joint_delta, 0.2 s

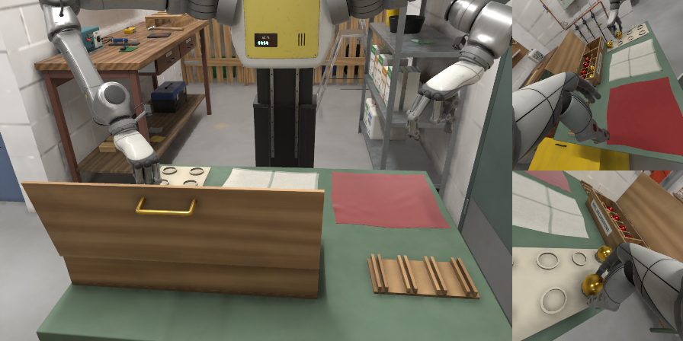R joints 73 81 -121 113 -15 -4 93, 513 -307 39, 0 0 -100, 70 72 0, 29, tips 13 18 134, 16 77 136, 7 48 68, -11 46 60. L joints 61 98 -70 128 110 -39 -28, 503 346 201, 0 0 -100, -46 89 0, 68, tips 12 -9 134, 26 -93 136, 7 -93 135, -11 -44 71. Torso joints 783. Base. Camera 1345 72 539, -88 -12 -47, -11 99 -3

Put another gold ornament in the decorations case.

R540510470515509503501485t500513498i501488498m500500500r500499500 L500501500500501500499501t500500500i500500500m500500500r500500500 B500500500
